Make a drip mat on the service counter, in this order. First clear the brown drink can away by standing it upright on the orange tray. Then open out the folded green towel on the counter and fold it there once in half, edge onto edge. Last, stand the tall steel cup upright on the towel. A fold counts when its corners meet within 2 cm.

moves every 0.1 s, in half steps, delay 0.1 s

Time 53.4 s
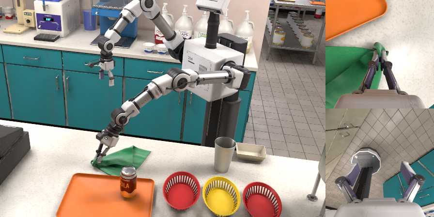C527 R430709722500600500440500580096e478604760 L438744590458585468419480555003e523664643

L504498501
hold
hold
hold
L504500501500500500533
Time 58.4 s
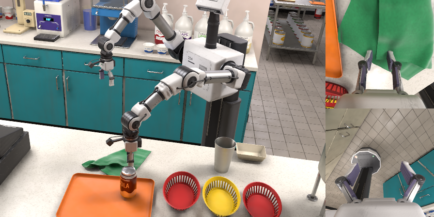C527 R430709722500600500440500580096e479604760 L474746589500600500483500598036e532658633

L504512501
L502496502
L502496502
hold
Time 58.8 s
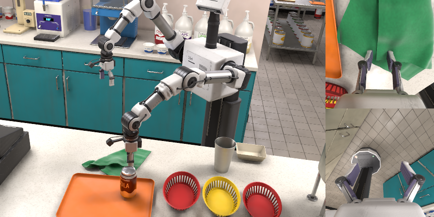C527 R430709723500600500440500580096e478604760 L474746589500600500483500598036e532658633

hold
hold
hold
L513500508500498500500
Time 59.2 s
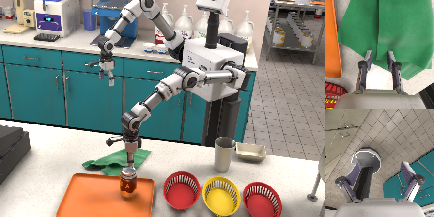C527 R430709722500600500440500580096e479604760 L474746589500600500483500598036e532658633

L531500519500492500500
L551500528500488500500
L562500533500484498500
L566498530500484498500
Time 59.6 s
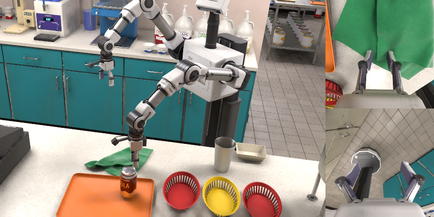C527 R430709723500600500440500580096e478604760 L483747594500600500475500597036e535647634

L567500526500484498500
L570500519500484500500
L571500515500482500500
L571500511502482498500
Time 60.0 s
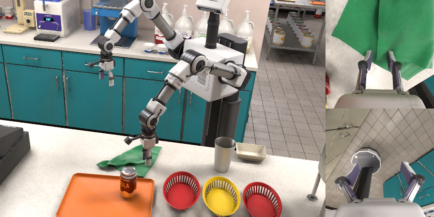C527 R430709722500600500440500580096e478604760 L498746599499600500462500593036e541636633

L568500507502484498500
L559500505500486498500
L547500503500490498500
L533500503500494498500
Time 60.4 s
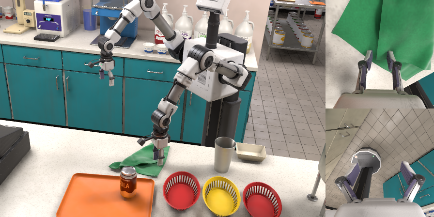C527 R430709722500600500440500580096e478604760 L508746599499600500455500589036e548631630

L516500501500496498500
hold
hold
hold
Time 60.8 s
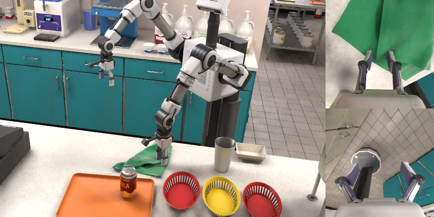C527 R430709722500600500440500580096e478604760 L510746599500600500453500588036e549630629

L502500500500502500490
L502500500500502500490
L500500500500500500490
L500500500500500500490
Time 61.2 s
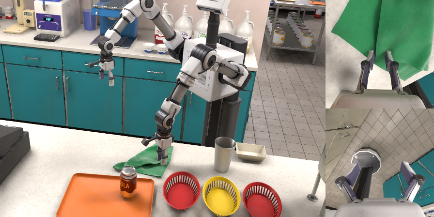C527 R430709722500600500440500580096e478604760 L510746599500600500454500589026e549630629

L500502500500500500490
L500502500498500500491
L500500500498500500492
hold
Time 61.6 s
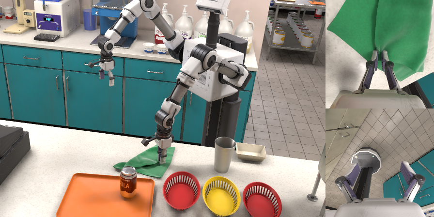C527 R430709722500600500440500580096e478604760 L510746599500600500453500588008e549630629

hold
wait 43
L497482505500496500500
L490466512500490498500
L479446520500482498500
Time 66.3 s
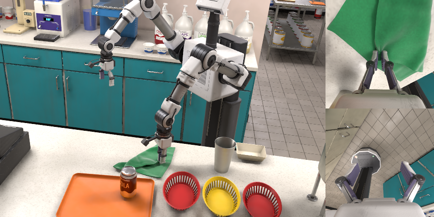C527 R430709722500600500440500580096e478604760 L509744600500600500452500588008e549628631

L470434527500478500495
L459428535500474500500
L454434540500474500500
L446444545500474500500
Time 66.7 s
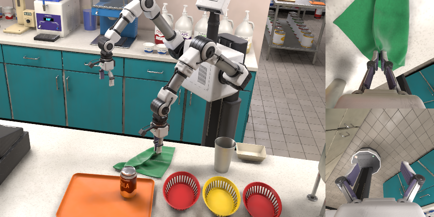C527 R430709722500600500440500580096e478604760 L502732606501600499438501579005e546621641

L440454546500474502500
L437466550502474502500
L433474553502472502500
L432488555504472499500
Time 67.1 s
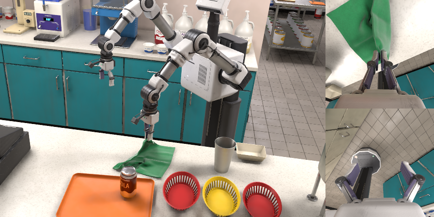C527 R430709722500600500440500580096e478604760 L490723615501600499425501566005e539620653

L432502557504472499500
L434518557506474501500
L436528555508474501500
L441538552508474501500
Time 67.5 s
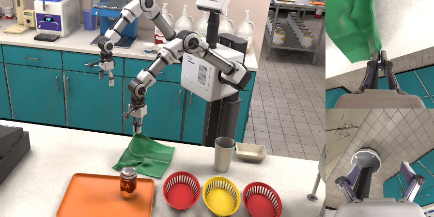C527 R430709723500600500440500580096e478604760 L476725626502600502414501551005e530627661

L443546550508472501500
L449556547508472501500
L454560540509474503500
L465560532511476502500
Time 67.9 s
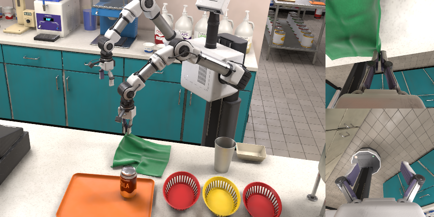C527 R430709723500600500440500580096e479604760 L465734636502600507406500534004e523639663

L474556524509480503500
L482546517507484503500
L489532510505488503500
L497516505
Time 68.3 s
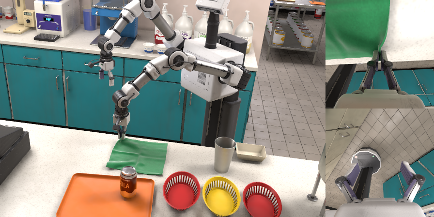C527 R430709723500600500440500580096e479604760 L459745640500599513402497521004e520648661

hold
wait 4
L504498499
hold
hold
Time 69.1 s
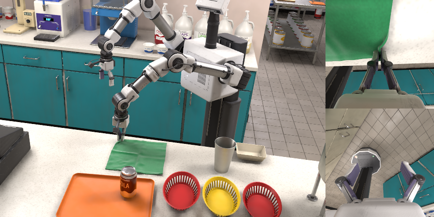C527 R430709723500600500440500580096e478604760 L459746640499599513402496520004e520648661

hold
L504498499500500500531
hold
hold
hold
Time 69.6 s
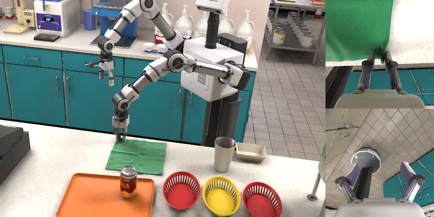C527 R430709723500600500440500580096e478604760 L459746640499599513402496520036e520648661

hold
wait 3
L502482500500492500500
L502468498500486498500
L504462497500484498500
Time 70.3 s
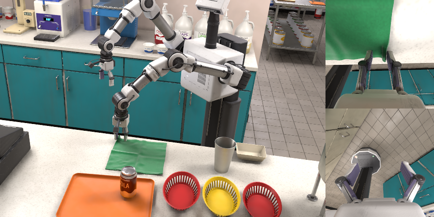C527 R430709722500600500440500580096e478604760 L459743640499599513401497515036e520647661

L504470497502488498500
L504482499
L502492500500498500500
hold
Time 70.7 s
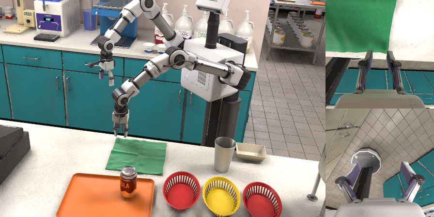C527 R430709723500600500440500580096e478604760 L459739640499599514400498509036e521644662

hold
hold
L494514513508498497500
L486530525515496494500
L487538522513498494500
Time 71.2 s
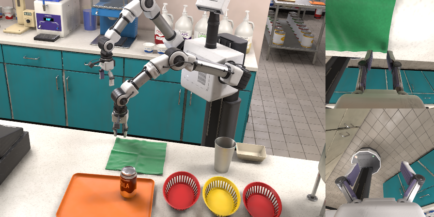C527 R430709723500600500440500580096e478604760 L457742642501598518400500508036e519649661

L494532511
L501518504
hold
hold
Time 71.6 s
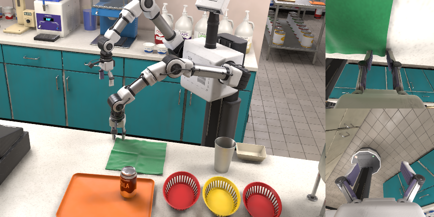C527 R430709723500600500440500580096e479604760 L456747644503598521400501508036e518654660

hold
hold
L502502500
L504506499
L504510501
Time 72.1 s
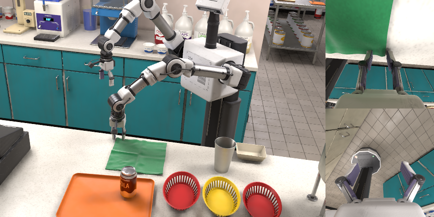C527 R430709723500600500440500580096e478604760 L456747644502598521400501508036e518655660

L504498499
hold
hold
hold
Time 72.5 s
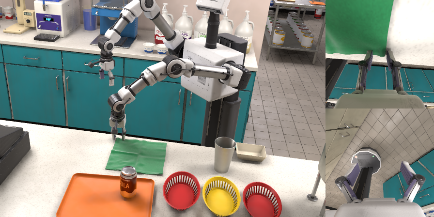C527 R430709723500600500440500580096e478604760 L456747644503598521400501508036e518655660

L504498501
hold
L502500502500500500464
hold
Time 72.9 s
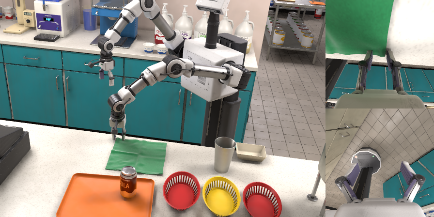C527 R430709723500600500440500580096e478604760 L456747644503598521400501508035e518655660

hold
L504500501500500502500
hold
hold
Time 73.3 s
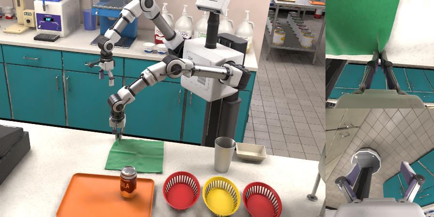C527 R430709723500600500440500580096e478604760 L456747644502598521400500508004e518654660

L506496499
L522480497
L540462494
L558444493
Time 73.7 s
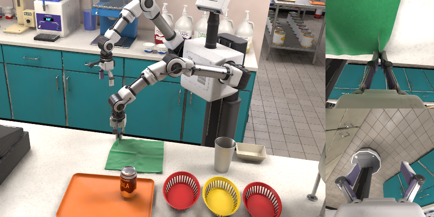C527 R430709722500600500440500580096e478604760 L458745643502598521400500508004e520648660

L565436492
L567432491
L567434491
L571440491
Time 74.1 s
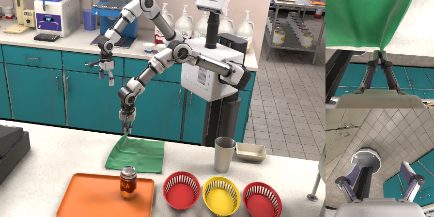C527 R430709723500600500440500580096e478604760 L470732642501598520400499507004e527631663

L577452490499500496500
L584482491495500497500
L584514493490500500500
L580540495488500500500
